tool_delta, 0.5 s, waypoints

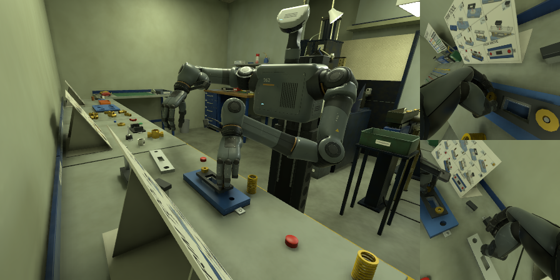R -128 195 777, 0 100 -1, -53 -1 -85, 32, tips 17 22 124, 26 71 125, 6 71 124, -13 40 67. L 49 310 559, 0 100 0, 12 0 99, 18, tips 17 -33 122, 25 -67 124, 6 -67 124, -13 -40 65. Base. Camera 1232, 1 31 95, 100 -2 0

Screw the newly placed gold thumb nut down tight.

R500500500500500500499t500500500i500500500m500500500r500500500 L500501500500500500484t504469487i499518495m500518493r500500494 B500500500
